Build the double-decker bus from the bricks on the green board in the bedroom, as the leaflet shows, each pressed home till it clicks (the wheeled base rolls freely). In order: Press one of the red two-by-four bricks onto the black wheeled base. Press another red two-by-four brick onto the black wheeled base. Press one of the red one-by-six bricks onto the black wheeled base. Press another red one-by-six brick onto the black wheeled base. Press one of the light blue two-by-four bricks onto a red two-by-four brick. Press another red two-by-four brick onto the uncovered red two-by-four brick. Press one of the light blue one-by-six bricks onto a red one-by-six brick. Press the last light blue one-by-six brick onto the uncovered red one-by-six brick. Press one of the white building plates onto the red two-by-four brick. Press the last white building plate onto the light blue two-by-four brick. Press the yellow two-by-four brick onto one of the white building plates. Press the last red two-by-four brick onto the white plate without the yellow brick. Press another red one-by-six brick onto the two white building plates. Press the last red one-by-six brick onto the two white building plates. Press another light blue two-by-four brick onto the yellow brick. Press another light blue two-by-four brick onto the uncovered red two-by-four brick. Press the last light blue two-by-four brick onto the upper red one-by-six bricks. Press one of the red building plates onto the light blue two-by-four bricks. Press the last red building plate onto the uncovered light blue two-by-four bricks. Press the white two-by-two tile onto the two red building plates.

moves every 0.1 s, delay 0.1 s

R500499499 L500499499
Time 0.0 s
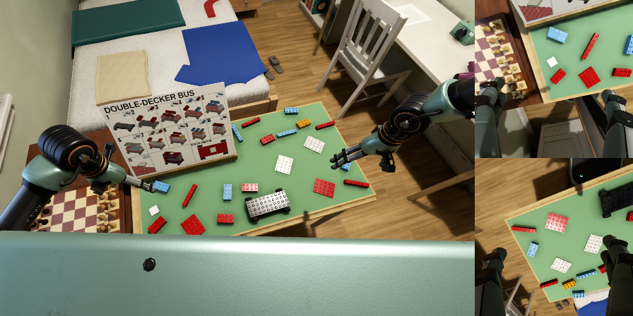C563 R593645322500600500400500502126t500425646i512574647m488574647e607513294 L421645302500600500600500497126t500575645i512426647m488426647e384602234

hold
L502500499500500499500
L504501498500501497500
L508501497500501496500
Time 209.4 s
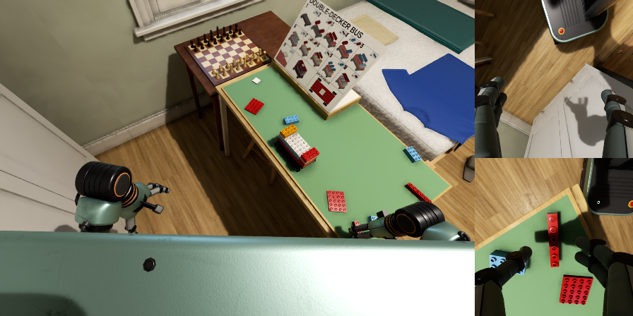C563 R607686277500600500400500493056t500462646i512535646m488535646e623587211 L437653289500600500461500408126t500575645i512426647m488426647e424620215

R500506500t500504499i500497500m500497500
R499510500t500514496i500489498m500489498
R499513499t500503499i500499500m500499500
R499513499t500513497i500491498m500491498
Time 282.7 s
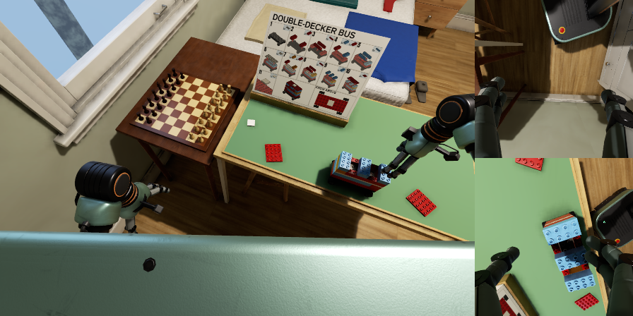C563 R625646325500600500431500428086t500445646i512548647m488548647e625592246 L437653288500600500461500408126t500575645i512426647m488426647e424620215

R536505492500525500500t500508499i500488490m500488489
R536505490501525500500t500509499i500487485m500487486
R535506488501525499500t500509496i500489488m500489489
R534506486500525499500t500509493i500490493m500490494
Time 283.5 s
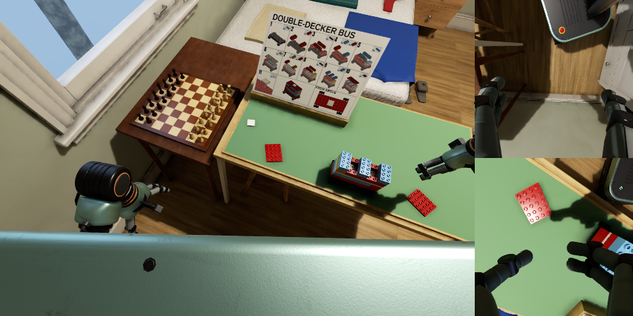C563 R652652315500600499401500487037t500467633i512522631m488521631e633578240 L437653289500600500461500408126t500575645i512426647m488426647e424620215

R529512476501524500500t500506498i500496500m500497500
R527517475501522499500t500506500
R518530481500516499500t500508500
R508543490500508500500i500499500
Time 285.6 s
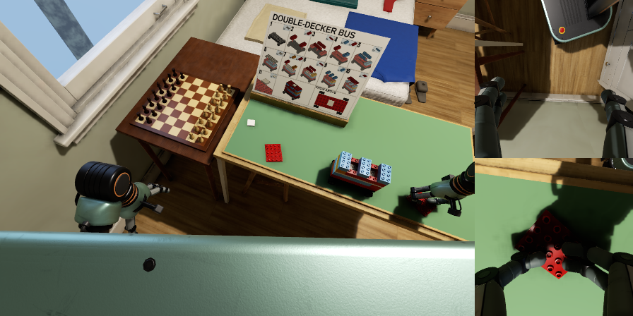C563 R664686305500600500403500522018t500482629i512517630m488517631e622596245 L437653289500600500461500408126t500575645i512426647m488426647e424620215

hold
Rt500499500
Rt500504500i500496500m500496500
Rt500505500m500495500
Rt500502500
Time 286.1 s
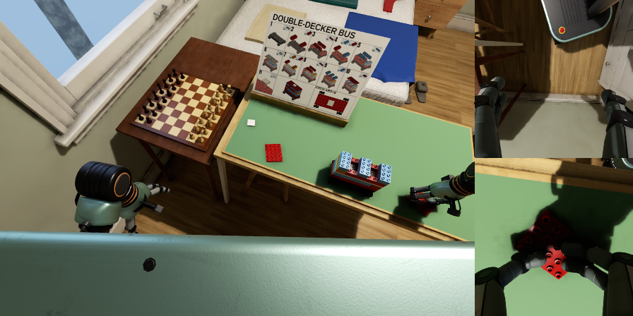C563 R665686305500600500403500522015t500483629i512516630m488515630e623596245 L438653289500600500461500408126t500575645i512426647m488426647e424620215

Rt500500499i500499500m500499500
R499502499t500502498i500498499m500498498
Rt500504497i500497498m500497498
hold
Rt500505498
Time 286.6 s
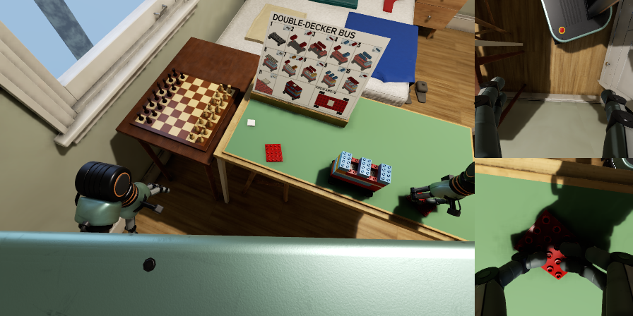C563 R665686305500600500403500522015t500483629i512515630m488515630e623596245 L438653289500600500461500408126t500575645i512426647m488426647e424620215

R499500499
R499497499
R499494499
R500487499
R499483499
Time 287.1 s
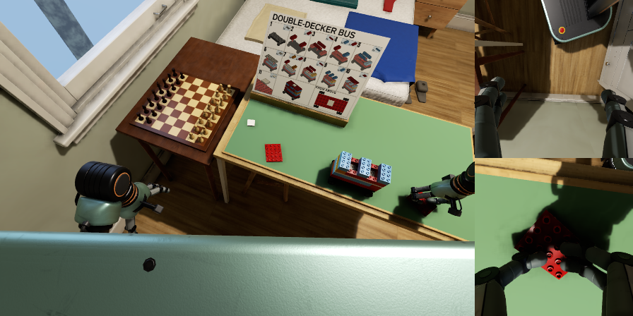C563 R664684304500600500403500523014t500483629i512515630m488515631e623595243 L437653288500600500461500408126t500575645i512426647m488426647e424620215

R499487499
R499494499
hold
hold
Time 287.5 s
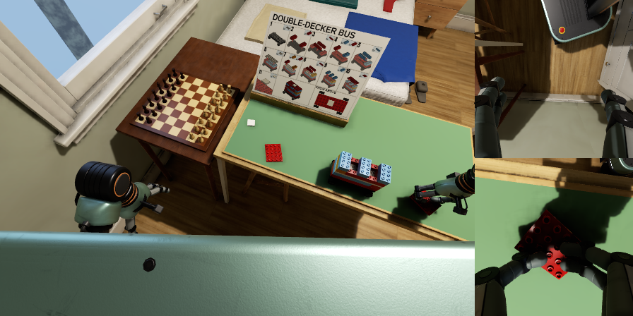C563 R664681305500600500403500523014t500483629i512515630m488515631e625593242 L437653289500600500461500408126t500575645i512426647m488426647e424620215

hold
hold
R499494499
R499488499
R499480500500502500500
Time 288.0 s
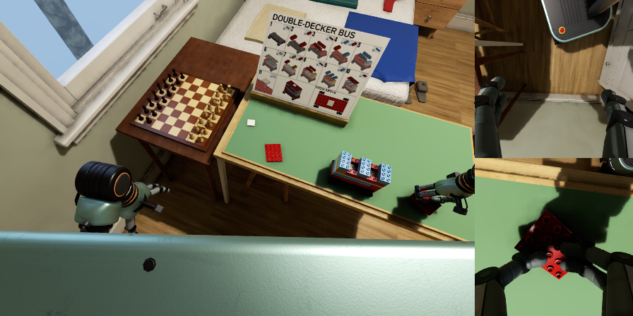C563 R664681305500600500403500523014t500483629i512515630m488515631e625592242 L437653289500600500461500408126t500575645i512426647m488426647e424620215

R497474502500504500500
R495466505500508500500
R492464507500512500500
R490464510500517500500
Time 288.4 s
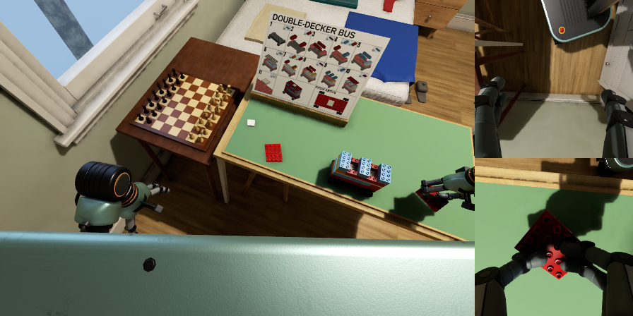C563 R663671306500600500404500528014t500483629i512515630m488515631e630585239 L437653289500600500461500408126t500575645i512426647m488426647e424620215

R488468512500521501500
R486473513500524501500
R484477514500526500500
R483480513500527500500
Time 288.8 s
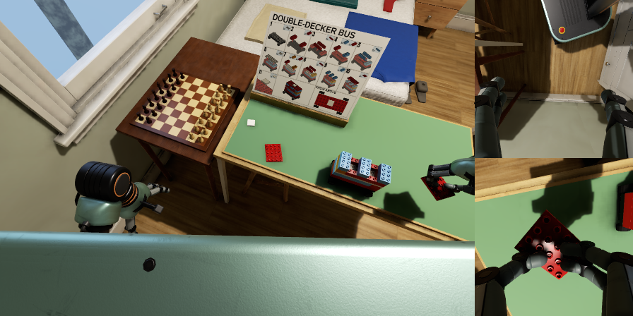C563 R658657311500600500418500558014t500483629i512515630m488515631e634577239 L437653289500600500461500408126t500575645i512426647m488426647e424620215

R483483512500528500500
R482486511500528500500
R481488511500529501500
R480490509500530501500
